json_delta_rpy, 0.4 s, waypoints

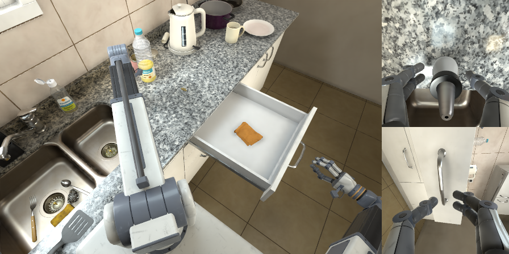R 633 -167 825, 26 95 -16, 1 17 99, 27, tips 0 -23 146, 12 22 147, -12 22 146. L 370 623 941, 0 -1 -100, 0 -100 1, 78, tips 0 48 146, 12 -47 147, -12 -47 147. Camera 19 44 1634, 46 34 -82, 60 -80 0

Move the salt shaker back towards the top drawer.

{"right": {"position": {"x": 0.1, "y": -0.2, "z": -0.1}, "rotation": {"roll": -0.3, "pitch": 0.4, "yaw": -0.2}, "thumb": {"thumb_x": 0.0, "thumb_y": 0.3, "thumb_z": -0.5}, "index": {"index_x": 0.0, "index_y": -0.6, "index_z": -0.4}, "middle": {"middle_x": 0.0, "middle_y": 0.9, "middle_z": -0.1}}, "left": {"position": {"x": 0.0, "y": -0.1, "z": 0.1}, "grip": 0.40, "thumb": {"thumb_x": 0.0, "thumb_y": -13.9, "thumb_z": 0.0}, "index": {"index_x": 0.0, "index_y": 16.0, "index_z": 0.0}, "middle": {"middle_x": 0.0, "middle_y": 16.0, "middle_z": 0.0}}}
